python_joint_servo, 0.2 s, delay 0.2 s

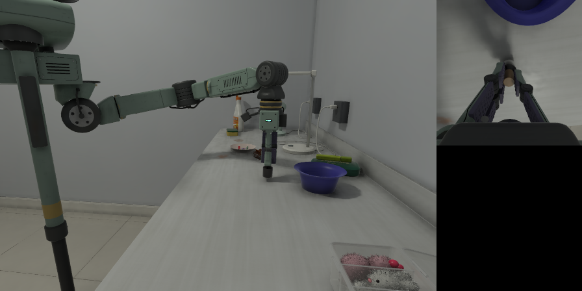R joints 9 99 84 73 82 98 150, 645 -441 70, 0 0 -100, -81 -59 0, 15. Torso joints 529. Camera 103 -905 275, 59 78 -23, 80 -61 0
arm.servo_j([0.160, 1.736, 1.469, 1.280, 1.439, 1.713, 2.622])
arm.gripper.move(0.015)
torso.move(0.529)

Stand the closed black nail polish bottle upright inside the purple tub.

arm.servo_j([0.251, 1.824, 1.439, 1.098, 1.404, 1.769, 2.492])
arm.gripper.move(0.000)
torso.move(0.530)
